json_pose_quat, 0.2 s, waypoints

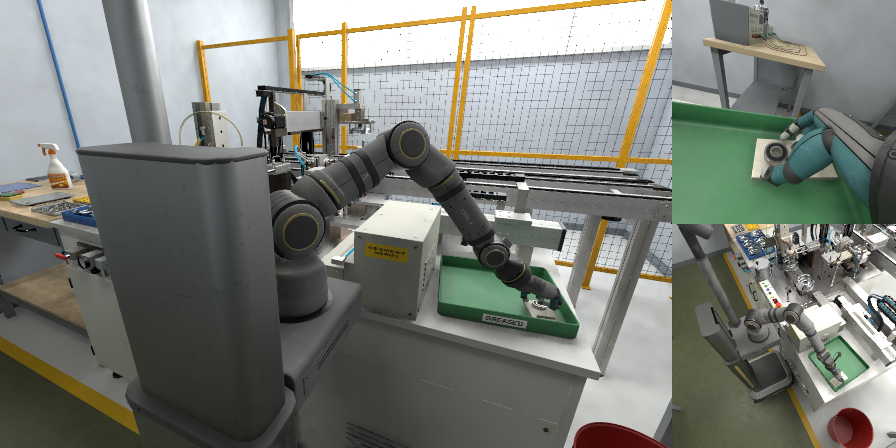R 421 -472 26, 53 -14 -84, -26 -97 0, 30, tips 13 10 105, 13 68 105, 5 37 62. Base. Camera -389 -298 470, 85 40 -34, 42 -91 0
{"arm": {"position": [0.421, -0.472, 0.026], "rotation": [0.037, 0.950, -0.123, 0.284], "gripper": 0.030, "thumb": [0.013, 0.010, 0.105], "index": [0.013, 0.068, 0.105], "middle": [0.005, 0.037, 0.062]}, "base": [0.000, 0.000, 0.000]}

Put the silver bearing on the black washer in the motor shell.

{"arm": {"position": [0.421, -0.473, 0.025], "rotation": [0.038, 0.950, -0.123, 0.284], "gripper": 0.027, "thumb": [0.013, 0.009, 0.105], "index": [0.013, 0.067, 0.105], "middle": [0.005, 0.037, 0.063]}}
